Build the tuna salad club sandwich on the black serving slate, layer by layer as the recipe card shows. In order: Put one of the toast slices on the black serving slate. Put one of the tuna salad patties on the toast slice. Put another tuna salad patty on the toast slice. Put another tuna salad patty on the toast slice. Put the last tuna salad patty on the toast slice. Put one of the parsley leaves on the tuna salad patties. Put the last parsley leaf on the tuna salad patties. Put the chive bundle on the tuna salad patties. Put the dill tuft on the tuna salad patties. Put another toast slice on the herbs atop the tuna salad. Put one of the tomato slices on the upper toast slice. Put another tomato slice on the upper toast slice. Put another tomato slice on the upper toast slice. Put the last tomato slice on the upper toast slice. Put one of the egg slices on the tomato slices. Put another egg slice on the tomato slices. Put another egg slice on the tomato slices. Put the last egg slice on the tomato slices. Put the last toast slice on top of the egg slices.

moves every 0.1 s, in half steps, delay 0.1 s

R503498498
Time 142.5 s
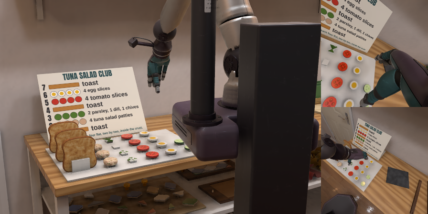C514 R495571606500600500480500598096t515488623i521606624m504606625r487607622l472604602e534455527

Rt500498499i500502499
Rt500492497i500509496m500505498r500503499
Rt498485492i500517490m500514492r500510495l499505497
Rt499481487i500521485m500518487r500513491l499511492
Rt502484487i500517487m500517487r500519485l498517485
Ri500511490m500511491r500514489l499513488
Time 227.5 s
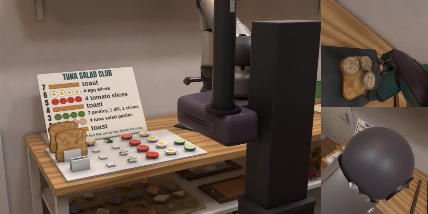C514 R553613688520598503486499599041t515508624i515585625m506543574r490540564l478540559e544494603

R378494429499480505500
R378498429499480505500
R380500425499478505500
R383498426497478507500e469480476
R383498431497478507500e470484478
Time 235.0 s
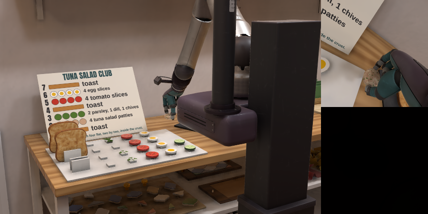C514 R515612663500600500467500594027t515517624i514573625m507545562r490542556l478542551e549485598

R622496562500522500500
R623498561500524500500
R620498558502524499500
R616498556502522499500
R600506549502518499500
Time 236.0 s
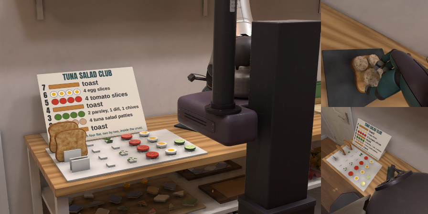C514 R552615682500600500491500600027t515517624i514573625m507545562r490542556l478542551e564492603

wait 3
R498498497
hold
R498498497
hold
hold
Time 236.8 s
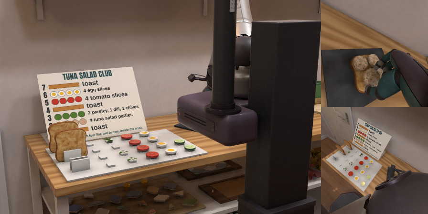C514 R552615682500600500491500600027t515517624i514573625m507545562r490542556l478542551e564492603

R500516500
R500534500
R501546502
R503544501
R502530499
hold
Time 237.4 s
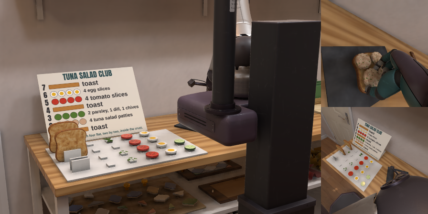C514 R552621683500600500491500600027t515517624i514573625m507545562r490542556l478542551e565497605

hold
hold
R501496497t500509499i502491499r500501500
R501494497t500503500i501497500
Rt500499500i500501500r500499500
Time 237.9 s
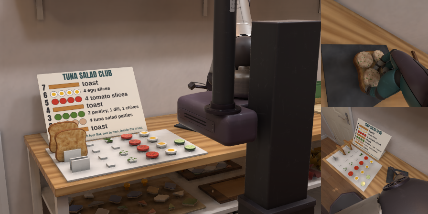C514 R552623683500600500491500600028t515517624i515574625m507545562r490542556l478542551e565498606

Rt500497500i499503500r500499500
R500496500t500495500i499505500
Rt500494500i500507500m500499505r500500503l500498504
Rt500497500m500498507r500499504l500499503
Rm500498507r500499507l501498505
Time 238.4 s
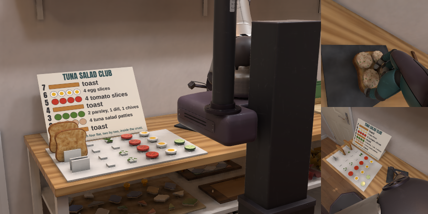C514 R552622683500600500491500600037t515511625i514581625m507544565r490541558l478540553e565498606

R500486496i500502500m500500506l501499503
R500462493m500500504r500500504
R487444475501504502500m500500503l500500502
R465442442499510503500r500500502
R441456410499516503500l500500502
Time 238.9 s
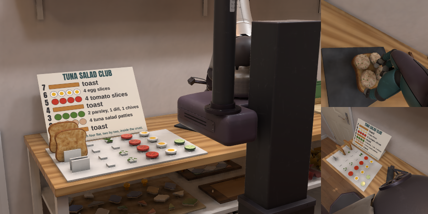C514 R551615680499600501493499600038t515510624i515583625m507543574r490541565l478539558e563491602

R421474393499520503500e411438458
R417488387499522503500l501500501e403452460
R417498382499524503500e402462459
R418502381501524502500
R417504379500522500500l500500501
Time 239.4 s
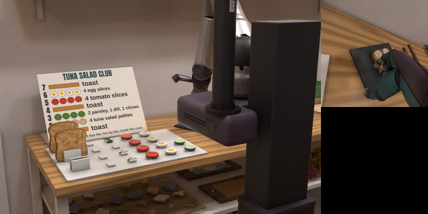C514 R534613657497600501508499600038t515510624i515583625m507543574r490540566l479539559e545481594

R417504379500522500500
R418504377500522500500
R419504378499524498500
R419502383499524498500
R418500388499522498500e417492440
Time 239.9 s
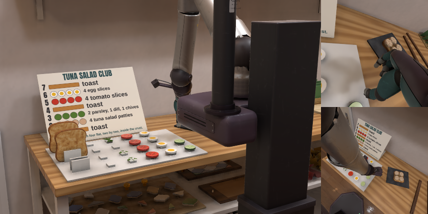C514 R518613635497600502523499597038t515510624i515583625m507543574r490540566l479539560e528478585

R419500386499522498500
R418502384497522499500
R417502382497524499500
R418500381497524499500
R418500381499524498500
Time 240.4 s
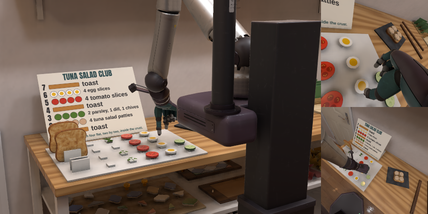C514 R500613612498600502539499592038t515510624i515583625m507543574r490540566l479539560e513477574

R420502380499522498500
R419504383499522498500
R422508386496522498500
R425512391496522498500
R436516403497520499500
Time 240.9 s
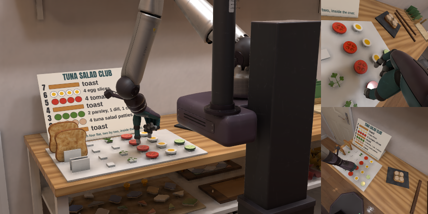C514 R483614588500600501553499585038t515510624i515583625m507543574r490540566l479539560e502479565

R450520421499516498500
R468520447500510500500
R482514471
hold
hold
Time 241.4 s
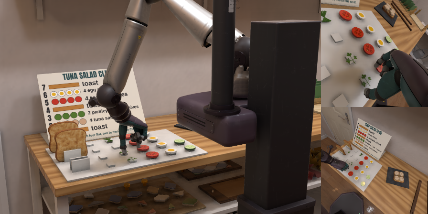C514 R475618575500600501560499580038t515510624i515583625m507543574r490540566l479539560e494486561

hold
hold
hold
R504498500
R505498501
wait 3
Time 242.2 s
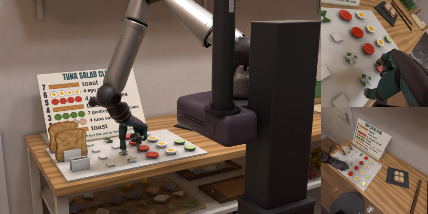C514 R475618575500600501560499580038t515510624i515583625m507543574r490540566l479539560e494486562

R503516498
R502532496
R501546495
R501544495
R501530497
hold
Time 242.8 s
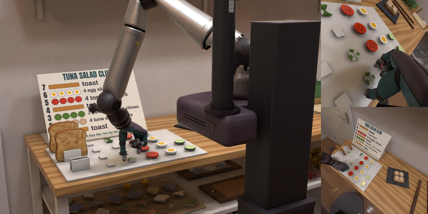C514 R475624575500600500560499580038t515510624i515583625m507543574r490540566l479539560e491491562

hold
hold
hold
R504500500t500511500i500488500
hold
Rt500511500i500488500
